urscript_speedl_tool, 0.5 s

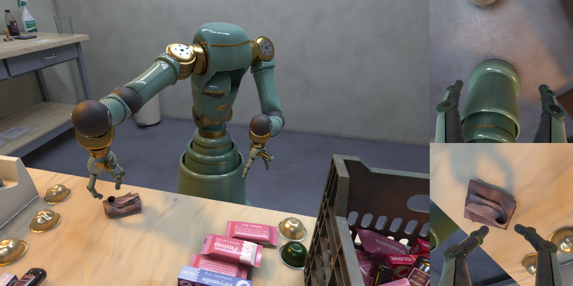R -223 375 469, -2 100 6, -68 3 -73, 29, tips 0 -20 97, 0 20 97. L 142 522 756, 0 100 0, -86 0 -51, 83, tips 0 50 96, 0 -49 97. Camera 1165, 0 48 88, 100 -1 0

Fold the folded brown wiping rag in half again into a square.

speedl(in_tool([0.002, -0.002, 0.000, 0.01, -0.14, 0.69]), a=5) # right
rq_move(165) # right
set_thumb([0.000, 0.000, 0.000]) # right
set_index([0.000, 0.000, 0.000]) # right
speedl(in_tool([0.000, 0.000, 0.000, 0.00, 0.00, 0.00]), a=5) # left
rq_move(0) # left
set_thumb([0.000, 0.000, 0.000]) # left
set_index([0.000, 0.000, 0.000]) # left
